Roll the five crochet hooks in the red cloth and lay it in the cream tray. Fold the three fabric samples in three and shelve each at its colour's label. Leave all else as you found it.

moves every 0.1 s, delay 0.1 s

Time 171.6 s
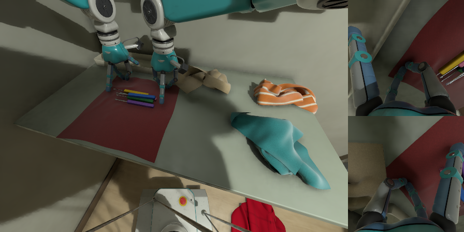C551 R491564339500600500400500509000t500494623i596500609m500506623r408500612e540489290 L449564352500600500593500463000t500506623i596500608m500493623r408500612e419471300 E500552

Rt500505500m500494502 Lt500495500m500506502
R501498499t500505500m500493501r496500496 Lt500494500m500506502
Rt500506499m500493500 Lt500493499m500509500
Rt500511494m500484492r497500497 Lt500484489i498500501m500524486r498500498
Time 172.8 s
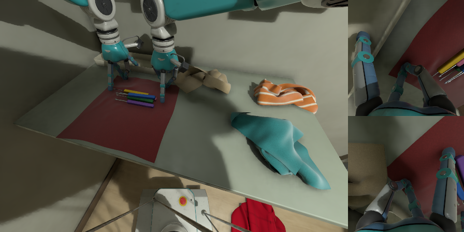C551 R491563339500600500400500509000t500497624i586500617m500503627r414500617e541488291 L449563352500600500593500463000t500503624i586500616m500497627r418500619e418470300 E500552

R500491496i496500502r503500502 L499491497i494500503
R499491497i495500503 L499491496i495500503
R499492497i496500502 L499492497i496500502
R500494498t500500499i499500500m500498498r497500498 L499494499t500499499i497500502m500504498r495500497
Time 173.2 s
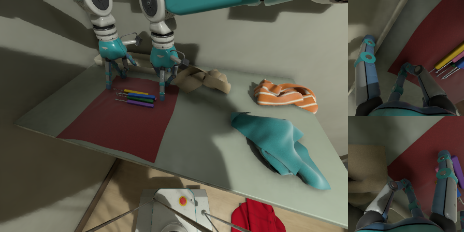C551 R491560338500600500400500509000t500497624i581500619m500503627r417500619e544488292 L449560351500600500593500463000t500503624i580500620m500497627r419500620e416467300 E500552

Ri507500495m500500497r494500495 Lt500500499i505500497m500500496r491500494
R500498499t500500499i511500493r492500494 Li511500493r488500492
Rt500513492m500481484 Li513500491m500502496r489500492
Rt500521485i503500498m500469473r499500499 Lt500483489i508500494m500524481r494500495
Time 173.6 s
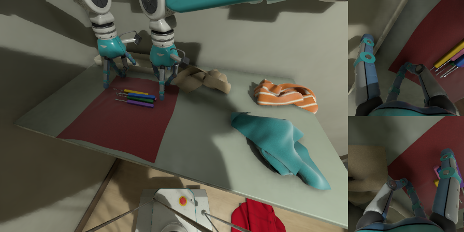C551 R491559338500600500400500509000t500496623i587500615m500506626r412500615e545487292 L449559351500600500593500463000t500504624i585500617m500494625r411500615e416466300 E500552

Rt500523483i497500502m500466470r504500503 Lt500479485i501500499m500531475r499500499
Ri495500503r506500504 Li496500503m500532474r502500502
Ri494500504m500466470r506500504 Li496500503r502500502
Rt500519485i494500503m500467471r505500503 Lt500481486i496500503m500532473r501500501
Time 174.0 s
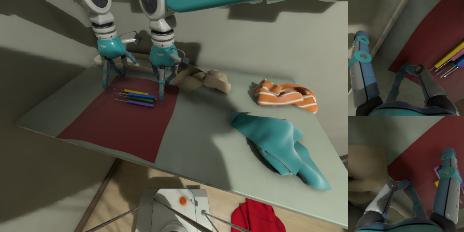C551 R491559338500600500400500509000t500500622i586500616m500506625r414500616e545487292 L449559351500600500593500463000t500501622i588500615m500494625r410500614e416466300 E500552

R500496498t500518486m500468472 L500496498t500482487i497500502m500532474
R501489496t500510492i502500499m500477482r497500498 L499488496t500490492i502500499m500523483r498500498
R502484493t500498499i509500494m500493493r490500493 L497483493t500501499i508500494m500507494r496500497e492481499
R499484485500502500500t500484502i514500490m500511498r488500491e516494507 L495484485500499500500t500515501i510500492m500489498
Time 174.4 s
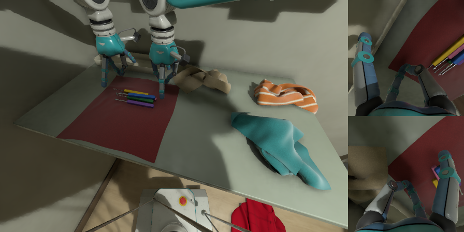C552 R491556337500600500400500509000t500499621i583500618m500506625r416500618e547487293 L448556350500600500593500463000t500501622i586500616m500494625r411500615e415464300 E500552

R496488477500505500500t500492502m500503499r490500493 L494489477500497500500t500507501i509500493m500496499
R494494473500508500500t500486502m500511500r494500495 L493494471500495500500t500513501m500489500r497500497
R493497470500509500500t500495501m500506501 L492497467500494500500t500505501m500495501r497500497
R492498466500509500500t500488500m500513500r499500499 L491499464500494500500t500512500m500488500r497500497
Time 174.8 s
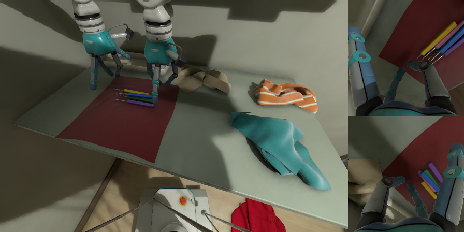C551 R489553327500600500402500518013t500486623i595500609m500512623r404500609e553486295 L446553340500600500595500468012t500513623i597500608m500487623r408500612e408454298 E500552

R491501464499508500500t500497500m500505500r497500497 L491500462500495500500t500504500m500495500r498500498
R490508463t500490500m500511500r497500497 L492505462t500511500m500488500e492489496
R491513464t500496500i501500500m500504500r497500497 L493511466t500504500m500495500e497493498
R493513472t500488500m500512500r497500497 L495513474t500511500m500488500e497501499
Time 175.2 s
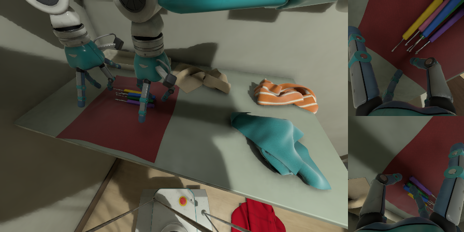C551 R486555312500600500404500526031t500478623i596500609m500522623r406500610e555490294 L442555324500600501596500474031t500523623i597500608m500478623r410500614e402447296 E500552

R496510482t500486500m500515500 L497511482t500514500m500485500r496500497e495507499
R498504491m500513500 L499506491m500487500e495507499
hold
Lr497500497
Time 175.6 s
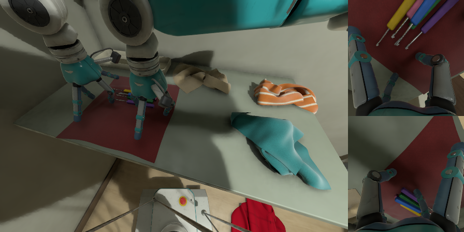C551 R484559305500600500404500526058t500464623i597500608m500535623r406500610e555494292 L441559317500600500596500474058t500536623i597500608m500465623r408500612e401449295 E500552

Lr497500497
Lr497500497
Lr498500498
L500497500
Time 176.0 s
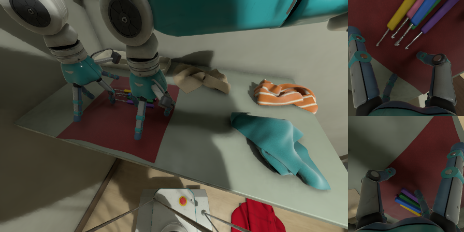C551 R484559305500600500403500526062t500463623i596500608m500537623r406500610e555494292 L441560318500600500596500474062t500538623i597500608m500463623r407500612e401450295 E500552

hold
Lr498500498
Lr498500498
Lr498500498
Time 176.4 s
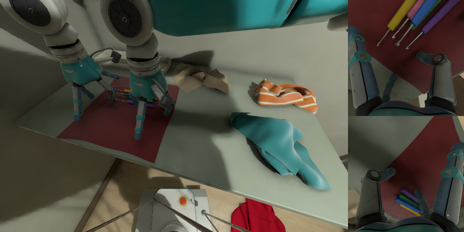C551 R484559305500600500403500526062t500462623i596500608m500537623r406500610e555494292 L441559318500600500596500474062t500538623i597500608m500462623r409500613e401449295 E500552

hold
R500502500 L500502499
R499507500 L500507499
R499510500 L500510499
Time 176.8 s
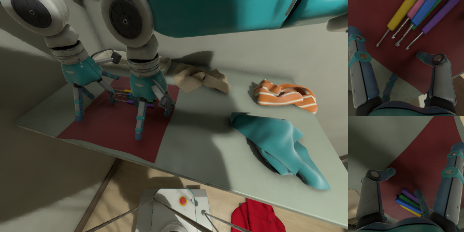C551 R484560306500600500404500526062t500462623i596500608m500537623r406500610e554494292 L441560318500600500596500474062t500538623i597500608m500462623r410500614e401450295 E500552

R500510500 L500510499
R500506499 L500506499
R500501499 L500501499
hold
